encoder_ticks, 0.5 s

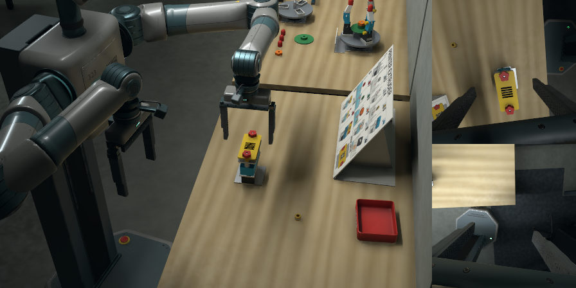R joints 115 63 -83 130 -62 104 -108, 396 -301 363, 0 0 -100, 0 -100 0, 128. L joints 90 33 -86 116 92 -94 3, 518 123 190, 0 1 -100, -98 -18 0, 125. Torso joints 759. Base. Camera 1051 -1222 1333, -34 70 -63, 92 40 -5
3351,2764,1106,3532,1344,3230,818,128,3073,2420,1065,3364,3091,980,2084,125,759,0,0,2048

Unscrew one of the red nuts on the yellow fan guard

3349,2765,1105,3535,1341,3228,818,128,3032,2406,1041,3355,3043,1008,1790,46,761,0,0,2048
